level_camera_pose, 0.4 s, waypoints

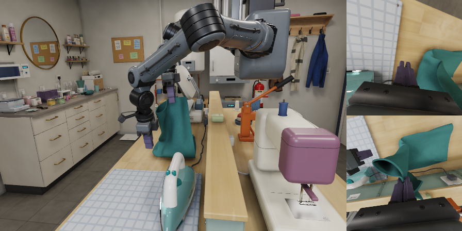R -10 173 949, 10 99 -2, 17 0 98, 6. L -108 329 818, 5 97 26, 16 -26 95, 4. Base. Camera 452, -1 25 97, 100 3 0
R498543487510599498517500598006 L473582455505597526516474595004 B500500500

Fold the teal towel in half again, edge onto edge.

R498544490510599495517504598005 L473582455505597526516474595007
